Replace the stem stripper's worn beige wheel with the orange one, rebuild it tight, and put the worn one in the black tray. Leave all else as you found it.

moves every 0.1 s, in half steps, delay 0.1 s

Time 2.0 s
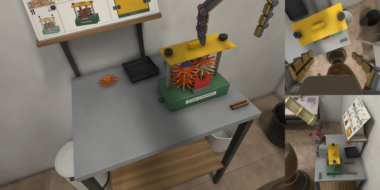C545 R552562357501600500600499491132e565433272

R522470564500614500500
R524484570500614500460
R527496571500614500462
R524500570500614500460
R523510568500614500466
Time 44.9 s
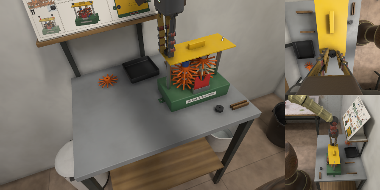C545 R513578374500600499543499410027e547447296

R506498500502374499500
R506498500502376499500
R506498500502376499500
R504498500502374499500
R504498500502374499500
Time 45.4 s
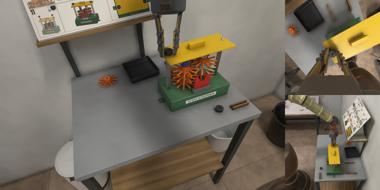C545 R514578375500600499600500498027e547447296

R504498499502374499500
R504498500502376499500
R504498499502376499500
R502498499502376499500
R502498499500374500500
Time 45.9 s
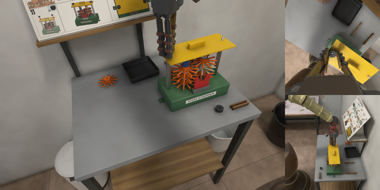C545 R514578376501600500546500589027e547447296

R502498499500376500500
R504498499500376500500
R504498499500376500500
R504498499501376502500
R504498499500376500500
